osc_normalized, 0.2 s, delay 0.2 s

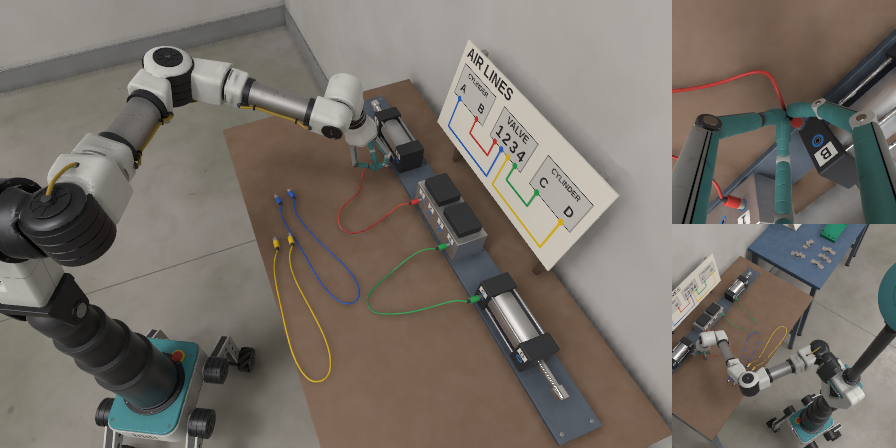R 522 -672 54, 16 -28 -95, 61 -72 32, 0, tips 0 -5 200, 11 3 200, -3 1 196. Base. Camera -313 -689 968, 56 10 -82, 11 -99 -4

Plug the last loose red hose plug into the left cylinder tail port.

[-0.025, 0.051, -0.089, 0.105, 0.061, 0.001, 0.97, 0.000, 0.000, 0.000, 0.000, 0.000, 0.000, 0.000, 0.000, 0.000, 0.000, 0.000, 0.000]
